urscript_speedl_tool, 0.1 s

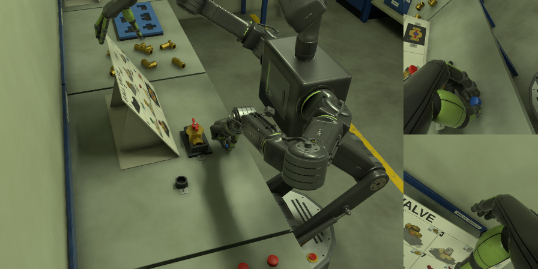R -256 595 1139, 0 100 0, -96 0 -28, 96, tips 15 -12 123, 21 106 124, 4 106 125, -13 107 122, -28 104 102. L 78 907 983, 0 100 0, 45 0 -89, 9, tips 15 -35 124, 24 -59 125, 6 -57 125, -10 -41 59, -21 -40 54. Base. Camera 928, -1 66 75, 100 1 0

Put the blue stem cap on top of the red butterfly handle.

speedl(in_tool([0.000, 0.000, 0.000, 0.00, 0.00, 0.00]), a=5) # right
rq_move(0) # right
set_thumb([0.000, 0.000, 0.000]) # right
set_index([0.000, 0.000, 0.000]) # right
set_middle([0.000, 0.000, 0.000]) # right
set_ring([0.000, 0.000, 0.000]) # right
set_little([0.000, 0.000, 0.000]) # right
speedl(in_tool([-0.065, -0.062, -0.115, 0.00, 0.00, -1.11]), a=5) # left
rq_move(255) # left
set_thumb([0.000, 0.000, 0.000]) # left
set_index([0.000, 0.000, 0.000]) # left
set_middle([0.000, 0.000, 0.000]) # left
set_ring([0.000, 0.000, 0.000]) # left
set_little([-0.009, -0.002, -0.011]) # left
set_base([0.000, 0.000, 0.00])
